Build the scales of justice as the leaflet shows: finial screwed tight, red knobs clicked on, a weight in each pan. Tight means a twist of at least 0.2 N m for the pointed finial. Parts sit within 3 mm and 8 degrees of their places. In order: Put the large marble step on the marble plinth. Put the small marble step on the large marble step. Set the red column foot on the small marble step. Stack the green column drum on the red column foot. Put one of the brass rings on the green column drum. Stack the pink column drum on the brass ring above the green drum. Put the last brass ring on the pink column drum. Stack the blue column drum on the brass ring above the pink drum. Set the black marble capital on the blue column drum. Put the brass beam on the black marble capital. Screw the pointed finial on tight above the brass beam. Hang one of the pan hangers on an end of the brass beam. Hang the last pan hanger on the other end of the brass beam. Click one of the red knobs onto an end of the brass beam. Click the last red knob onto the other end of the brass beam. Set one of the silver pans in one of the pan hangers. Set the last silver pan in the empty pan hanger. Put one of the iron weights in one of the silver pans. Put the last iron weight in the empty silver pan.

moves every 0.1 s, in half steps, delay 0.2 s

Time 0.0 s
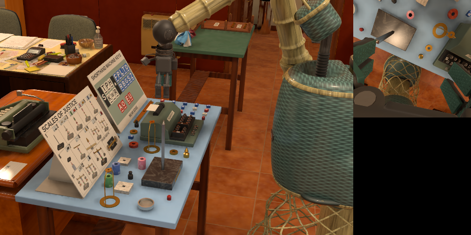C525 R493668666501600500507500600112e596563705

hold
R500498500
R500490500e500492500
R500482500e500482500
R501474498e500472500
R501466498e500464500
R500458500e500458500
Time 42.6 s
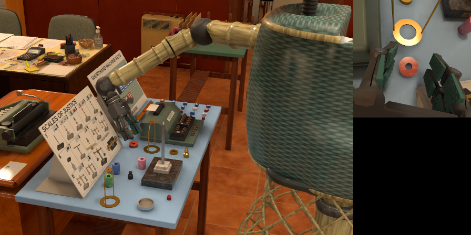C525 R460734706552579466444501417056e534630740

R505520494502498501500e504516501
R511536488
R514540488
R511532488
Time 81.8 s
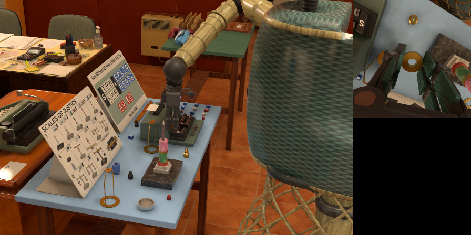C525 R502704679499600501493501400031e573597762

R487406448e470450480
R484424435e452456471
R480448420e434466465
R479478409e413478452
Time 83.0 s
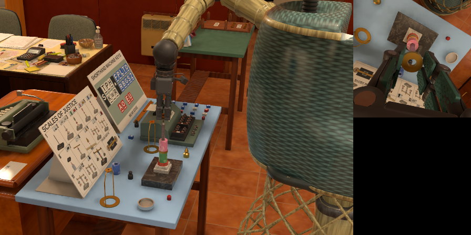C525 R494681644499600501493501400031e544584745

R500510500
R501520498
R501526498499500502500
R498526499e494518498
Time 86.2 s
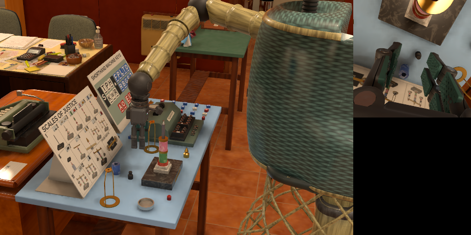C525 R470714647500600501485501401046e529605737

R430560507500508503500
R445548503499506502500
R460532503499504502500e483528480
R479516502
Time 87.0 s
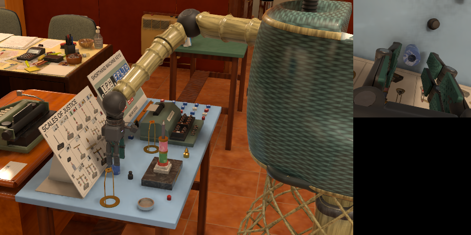C525 R448732649500600501476501403046e519618727

R500540500
R501544498e494532491
R500534500
R502520501
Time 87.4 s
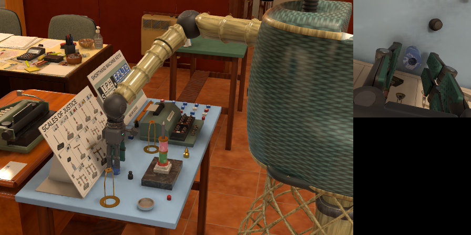C525 R448736649500600502476501403046e518619726

R500504500
hold
hold
R500500500500500500475
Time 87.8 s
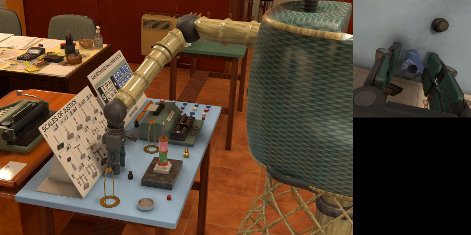C525 R448741650499600502476501403046e518623726

hold
hold
hold
R501494498
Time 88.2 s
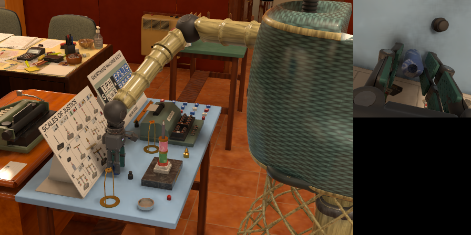C525 R448741650499600502476501403030e518623726

R504470498500502500500
R511438498500506500493e511466516
R524412498500516500504e519452524
R541404496500524500500e526444532
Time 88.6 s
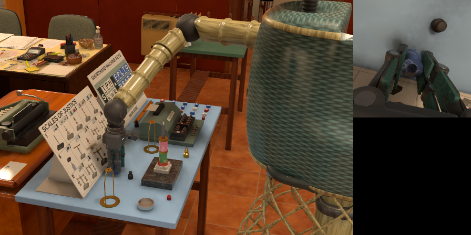C525 R449739649500600502475501403027e518621726

R549400495500528500500
R553402493500528497500e530440527
R552400494500528497500e531442526
R553402493500528497500e532444524
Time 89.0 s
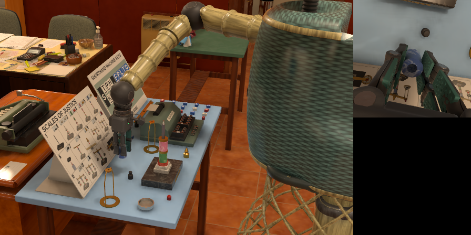C525 R456719649498600502460501408027e524609732

R553400493501528498500e532442521
R556404492501528498500e534444521
R558406493500528497500e537442520
R563412493500528497500e540446523
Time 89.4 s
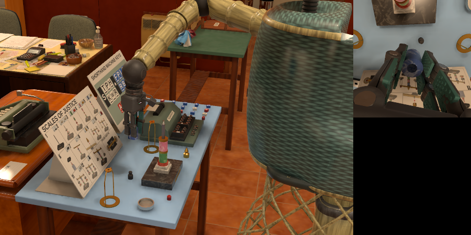C525 R468698647499600502442501418027e531597738

R574430491498528499500e540456520
R583452493501526498500e537468520
R575476494501520498500e530482517
R557492498500514497500e520492510
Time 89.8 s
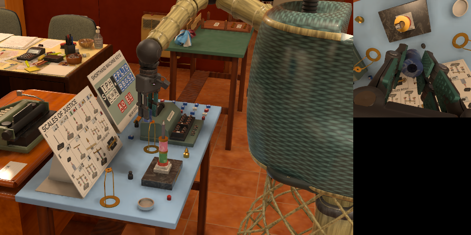C525 R481680645499600502427500432027e540585743

R531500498500508497500e509498504
hold
R501500498
hold
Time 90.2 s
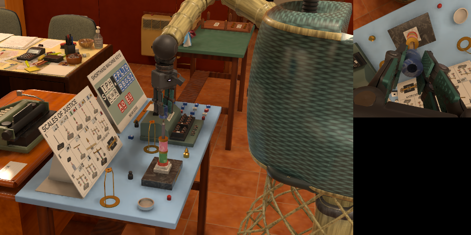C525 R494677645500600502419501441027e545583745

R500502500
R498510499
R498520499
R498526499
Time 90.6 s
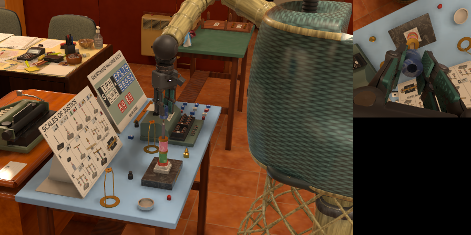C525 R494677645500600502419501441027e545583745

R500528497
R501528498e493520500
R500528500e496524505
R500532500
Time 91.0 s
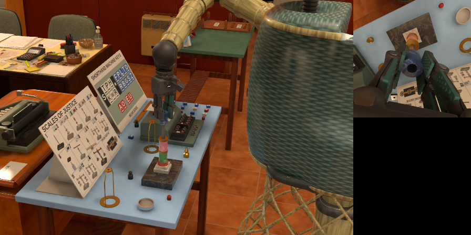C525 R494683644500600502419501441027e543585745

R500536500
R501544498
R500548497e490532500
R501542498
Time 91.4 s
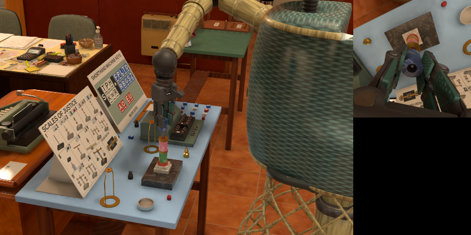C525 R494690645500600502419501441027e541590745

R500530500
R500514500
hold
hold
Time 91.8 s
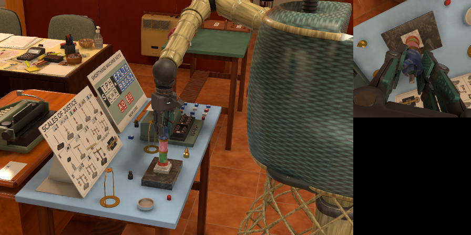C525 R494699644500600502419501441027e539595744

R500500500500500500515
R500500500500500500512
hold
hold
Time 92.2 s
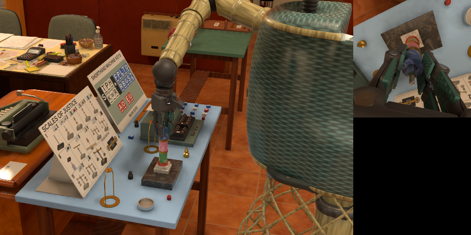C525 R494699645500600502419501441040e539595744

R498490503498502499500
R493470512498504499500
R482456531498512499500e531480518
R468458556495524496500e550490533
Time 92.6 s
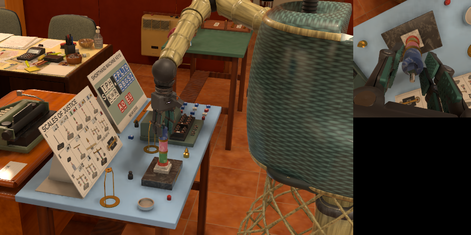C525 R493697645500600502419501442039e540595745

R458466576492532494500e560494537
R451470585489534494500e561496536
R449472587489534494500e559504535
R449476587490536497500e556510532
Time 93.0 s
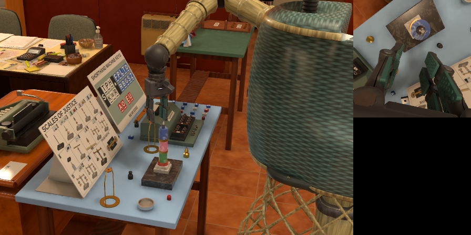C525 R486689658503600497410501457039e549592750

R451488585490536497500e546512525
R448504586490534497500e537516520
R449524584491534498500e531526518
R454544578490534500500e524534515
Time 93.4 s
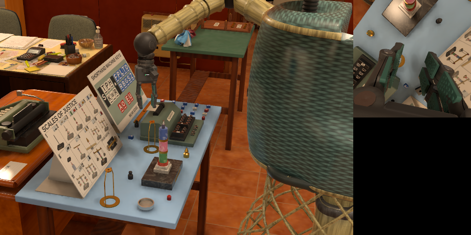C525 R476685677504599487402502482039e561593757

R459560571489536502500e520540513
R462570564489536502500e511542508
R461574561490536503500e511550508
R461576561490534503500
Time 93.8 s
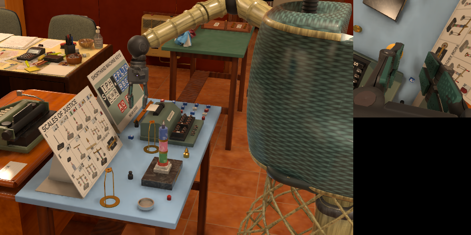C525 R466695694500598479400502508039e566600760

R464578561489534504500
R463576560491536506500
R459576557492536507500
R453574552492534507500e495552496
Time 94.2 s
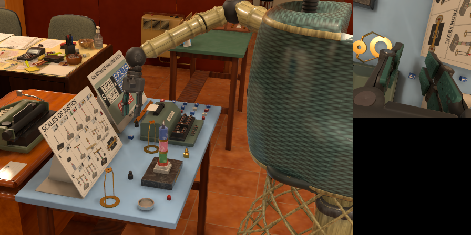C525 R459712708492596472406502533039e568610761

R442570544494526505500e481554488
R432564531496514505500e451548475
R428550516500504503500e441538468
R440536503
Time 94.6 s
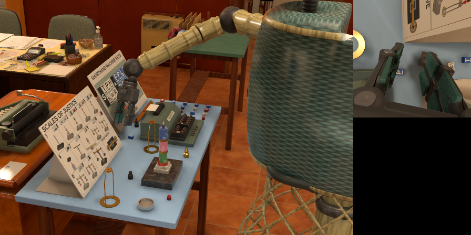C525 R448727719483593469415502553039e565621760

R461518498
R484508495
hold
hold
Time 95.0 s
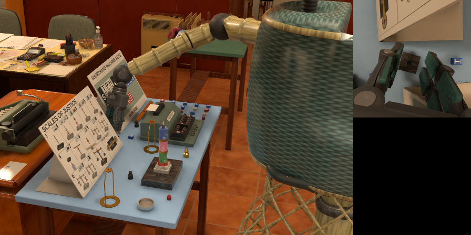C525 R437734721483594469415502553039e555627754

hold
hold
hold
hold
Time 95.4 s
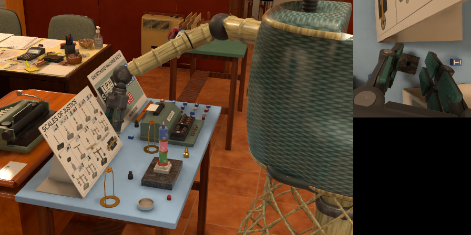C525 R437734720482594470415501553039e554627754

hold
R500498497500500500460
hold
R500498500
hold
